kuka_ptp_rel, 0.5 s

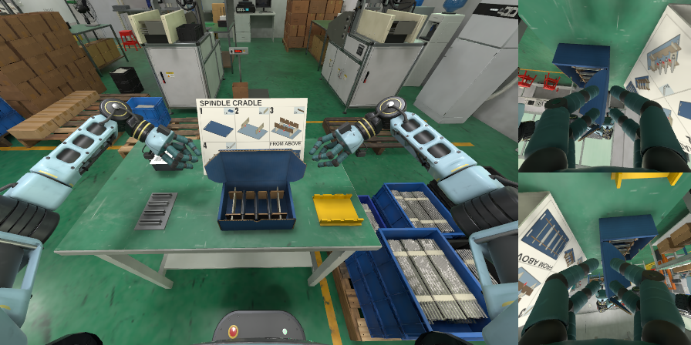R joints 69 46 -58 67 -60 89 20, 547 -190 176, -10 76 -64, -99 -5 11, 14, tips 19 -15 131, 19 15 131, -19 15 131, -19 -15 131. L joints 66 48 -53 69 -62 91 20, 541 211 176, -9 -77 -63, 99 -3 -11, 14, tips 18 15 131, 19 -15 131, -19 -15 131, -19 15 131. Torso joints 652. Base. Head 0 47. Camera 134 0 551, 68 0 -73, 0 -100 0

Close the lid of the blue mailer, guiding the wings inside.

R: PTP_REL {A1 -3.37, A2 -1.90, A3 -1.16, A4 -0.50, A5 -1.11, A6 -2.84, A7 -2.99}
R: GRIP(33.8)
R: SET_thumb({thumb_x 0.0, thumb_y -10.5, thumb_z 0.1})
R: SET_index({index_x 0.0, index_y 10.4, index_z 0.0})
R: SET_middle({middle_x 0.0, middle_y 10.0, middle_z 0.0})
R: SET_ring({ring_x 0.0, ring_y -10.6, ring_z 0.5})
L: PTP_REL {A1 -4.28, A2 -0.53, A3 -0.94, A4 1.99, A5 -1.01, A6 -4.56, A7 -1.58}
L: GRIP(33.8)
L: SET_thumb({thumb_x 0.0, thumb_y 10.2, thumb_z 0.4})
L: SET_index({index_x 0.0, index_y -10.6, index_z 0.1})
L: SET_middle({middle_x 0.0, middle_y -9.9, middle_z 0.2})
L: SET_ring({ring_x 0.0, ring_y 10.4, ring_z 0.1})
